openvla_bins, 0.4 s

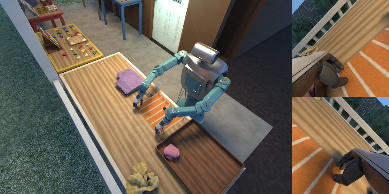R -64 79 1421, 9 56 82, -79 54 -29, 26, tips 15 26 124, 21 67 126, 4 67 125. L 120 273 1269, 8 56 82, 79 -54 28, 26, tips 15 -27 124, 22 -67 125, 4 -68 125. Base. Camera 1970, 4 -64 -77

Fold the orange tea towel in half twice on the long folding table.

127 132 131 128 129 129 69 128 128 128 128 128 128 128 128 128 128 131 132 128 127 128 68 128 128 128 128 128 128 128 128 128 128 128 128
